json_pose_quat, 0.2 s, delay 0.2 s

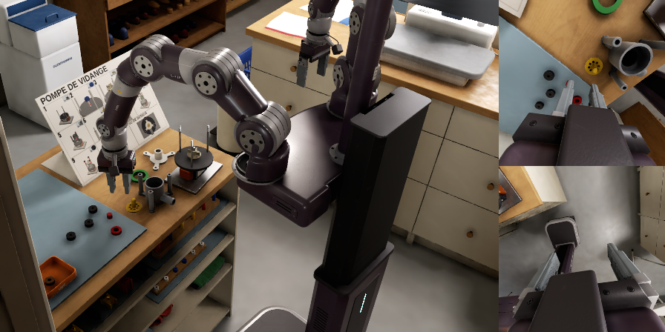R 278 -306 310, 0 0 -100, 0 -100 0, 94. L 470 305 96, 0 -1 -100, -77 -64 1, 32. Base. Camera -576 998 1159, 50 -61 -62, -74 -67 6
{"right": {"position": [0.278, -0.306, 0.310], "rotation": [0.001, -1.000, 0.000, 0.000], "gripper": 0.094}, "left": {"position": [0.470, 0.305, 0.096], "rotation": [0.007, 0.905, -0.424, 0.002], "gripper": 0.032}, "base": [0.000, 0.000, 0.000]}

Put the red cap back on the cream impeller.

{"right": {"position": [0.278, -0.305, 0.310]}, "left": {"position": [0.472, 0.351, 0.052], "rotation": [-0.001, 0.924, -0.382, 0.001]}}
